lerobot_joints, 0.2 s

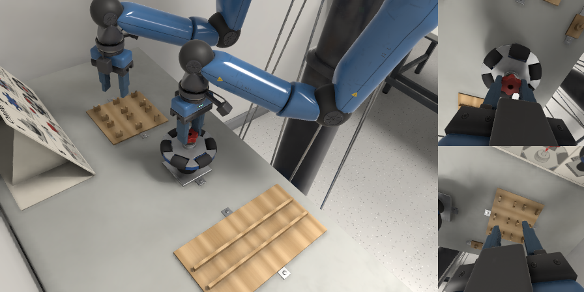R joints 16 3 108 0 -111 -46, 430 -318 141, 0 0 -100, 50 -86 0, 46. L joints -46 8 101 -1 -108 -37, 359 -71 132, 2 1 -100, -99 -12 -2, 38. Torso joints 829. Base. Camera 795 452 796, -51 -48 -71, -76 64 11
{"right_j1.pos": 16.2, "right_j2.pos": 3.0, "right_j3.pos": 108.3, "right_j4.pos": -0.1, "right_j5.pos": -111.5, "right_j6.pos": -46.4, "right_grip.pos": 49, "left_j1.pos": -46.2, "left_j2.pos": 7.7, "left_j3.pos": 100.9, "left_j4.pos": -0.9, "left_j5.pos": -108.3, "left_j6.pos": -37.5, "left_grip.pos": 40, "t1.pos": 829.2, "forward.pos": 0.0, "left.pos": 0.0, "turn_left.pos": 0.0}

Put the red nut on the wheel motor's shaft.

{"right_j1.pos": 16.2, "right_j2.pos": 3.1, "right_j3.pos": 108.2, "right_j4.pos": -0.1, "right_j5.pos": -111.5, "right_j6.pos": -46.4, "right_grip.pos": 49, "left_j1.pos": -46.3, "left_j2.pos": 7.9, "left_j3.pos": 100.5, "left_j4.pos": -1.4, "left_j5.pos": -108.3, "left_j6.pos": -63.0, "left_grip.pos": 33, "t1.pos": 829.1, "forward.pos": 0.2, "left.pos": 0.1, "turn_left.pos": 0.0}
